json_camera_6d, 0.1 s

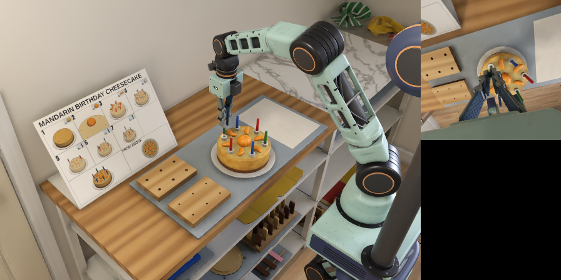R 47 -65 1400, -1 76 65, 68 -47 56, 8. Base. Camera 1016, 1 -76 -65
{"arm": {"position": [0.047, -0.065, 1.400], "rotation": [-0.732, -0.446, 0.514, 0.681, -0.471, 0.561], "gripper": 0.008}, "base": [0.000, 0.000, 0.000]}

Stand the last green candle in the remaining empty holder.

{"arm": {"position": [0.048, -0.059, 1.406], "rotation": [-0.732, -0.448, 0.513, 0.681, -0.471, 0.560], "gripper": 0.000}, "base": [0.000, 0.000, 0.000]}
